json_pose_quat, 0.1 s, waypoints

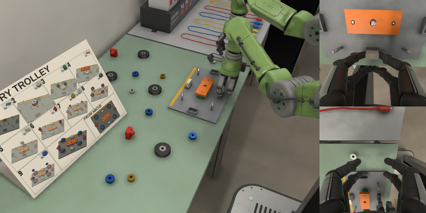R 426 -322 83, 0 0 -100, -100 -3 0, 53, tips 18 -34 146, 18 35 146, -18 34 146, -18 -34 146. L 377 -119 48, 0 1 -100, 0 -100 -1, 24, tips 18 18 146, 18 -22 146, -18 -6 142, -18 5 142. Base. Camera 232 765 785, 31 -65 -69, -90 -44 0
{"right": {"position": [0.426, -0.322, 0.083], "rotation": [0.001, 0.717, -0.697, 0.001], "gripper": 0.053, "thumb": [0.018, -0.034, 0.146], "index": [0.018, 0.035, 0.146], "middle": [-0.018, 0.034, 0.146], "ring": [-0.018, -0.034, 0.146]}, "left": {"position": [0.377, -0.119, 0.048], "rotation": [0.003, -1.000, -0.001, 0.001], "gripper": 0.024, "thumb": [0.018, 0.018, 0.146], "index": [0.018, -0.022, 0.146], "middle": [-0.018, -0.006, 0.142], "ring": [-0.018, 0.005, 0.142]}, "base": [0.000, 0.000, 0.000]}

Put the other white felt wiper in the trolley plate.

{"right": {"position": [0.426, -0.321, 0.083], "rotation": [0.001, 0.717, -0.697, -0.001], "middle": [-0.018, 0.035, 0.146], "ring": [-0.018, -0.035, 0.146]}, "left": {"position": [0.376, -0.119, 0.046], "rotation": [0.000, -1.000, -0.007, 0.000], "gripper": 0.009, "thumb": [0.018, 0.002, 0.140], "index": [0.018, 0.004, 0.136], "middle": [-0.018, 0.004, 0.136], "ring": [-0.018, -0.005, 0.137]}}
